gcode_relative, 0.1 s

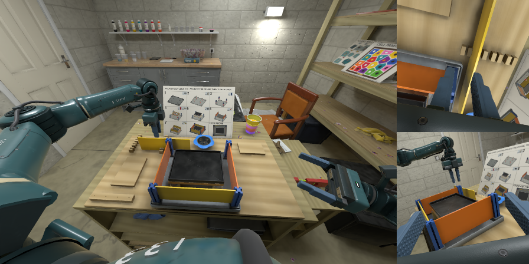R 436 -195 202, 24 97 7, 97 -24 0, 110. L 509 356 150, -1 0 -100, 97 25 -1, 24. Base. Head 18 38. Camera 111 27 530, 75 25 -62, 31 -95 0

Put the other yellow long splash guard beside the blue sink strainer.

T2 G91 G1 X5.0 Y7.4 Z-4.2
